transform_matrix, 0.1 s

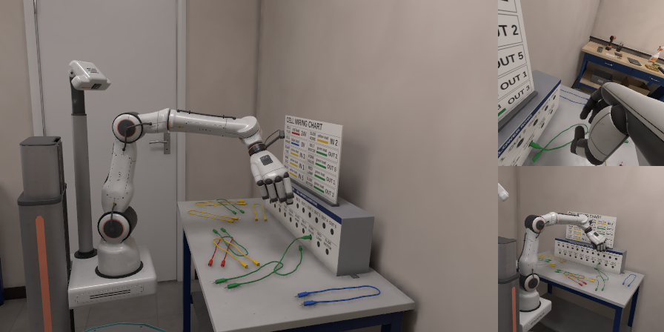R 595 -280 207, 34 -3 -94, -12 -99 -1, 7, tips 24 47 154, 25 87 156, 9 62 105, -14 57 94, -30 56 84. Base. Camera 27 -1330 573, 37 91 -20, 93 -37 4
matrix: 0.934 -0.117 0.339 0.595 -0.113 -0.993 -0.030 -0.280 0.340 -0.011 -0.940 0.207; gripper: 0.007; thumb: 0.024 0.047 0.154; index: 0.025 0.087 0.156; middle: 0.009 0.062 0.105; ring: -0.014 0.057 0.094; little: -0.030 0.056 0.084
base: 0.000 0.000 0.000

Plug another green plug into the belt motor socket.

matrix: 0.934 -0.115 0.339 0.595 -0.112 -0.993 -0.026 -0.281 0.340 -0.014 -0.940 0.207; little: -0.031 0.056 0.084
base: -0.003 -0.049 0.000
